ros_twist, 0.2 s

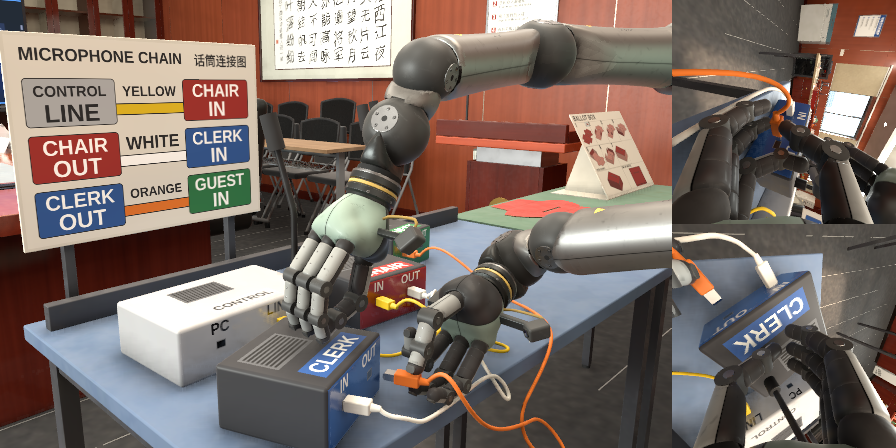R 815 -38 881, 45 18 -87, 79 38 49, 4, tips 0 -12 145, 23 10 147, 0 10 147, -23 10 147. L 716 8 836, 82 47 -32, 29 15 95, 7, tips 0 3 141, 23 -23 147, 0 -22 148, -23 19 112. Base. Camera 977 561 1135, -28 -93 -22, -96 29 0

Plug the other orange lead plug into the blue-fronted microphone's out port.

right_twist: {linear: {x: -0.002, y: -0.003, z: -0.028}, angular: {x: 0.00, y: 0.00, z: 0.00}}
right_gripper: {position: 0.004}
right_thumb: {thumb_x: 0.000, thumb_y: 0.000, thumb_z: 0.000}
right_index: {index_x: 0.000, index_y: 0.000, index_z: 0.000}
right_middle: {middle_x: 0.000, middle_y: 0.000, middle_z: 0.000}
right_ring: {ring_x: 0.000, ring_y: 0.000, ring_z: 0.000}
left_twist: {linear: {x: 0.022, y: -0.016, z: -0.012}, angular: {x: 0.03, y: -0.05, z: -0.04}}
left_gripper: {position: 0.000}
left_thumb: {thumb_x: 0.000, thumb_y: 0.000, thumb_z: 0.000}
left_index: {index_x: 0.000, index_y: 0.000, index_z: 0.000}
left_middle: {middle_x: 0.000, middle_y: 0.000, middle_z: 0.000}
left_ring: {ring_x: 0.000, ring_y: 0.000, ring_z: 0.000}
cmd_vel: {linear: {x: 0.000, y: 0.000}, angular: {z: 0.00}}
